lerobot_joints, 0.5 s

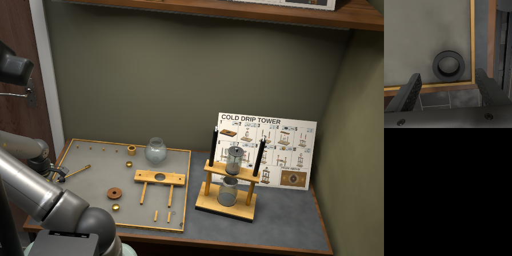R joints -81 58 -53 117 70 46 74, 391 281 853, 0 0 -100, -100 2 0, 75. Torso joints 586. Base. Camera -553 -210 1910, 81 -2 -59, 4 -100 8
{"j1.pos": -80.6, "j2.pos": 58.3, "j3.pos": -52.9, "j4.pos": 116.5, "j5.pos": 70.2, "j6.pos": 45.8, "j7.pos": 74.1, "grip.pos": 68, "t1.pos": 586.3, "forward.pos": 0.0, "left.pos": 0.0, "turn_left.pos": 0.0}

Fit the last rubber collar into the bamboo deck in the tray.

{"j1.pos": -79.0, "j2.pos": 61.2, "j3.pos": -49.9, "j4.pos": 115.7, "j5.pos": 74.0, "j6.pos": 43.9, "j7.pos": 71.8, "grip.pos": 62, "t1.pos": 585.4, "forward.pos": 0.0, "left.pos": 0.1, "turn_left.pos": 0.0}
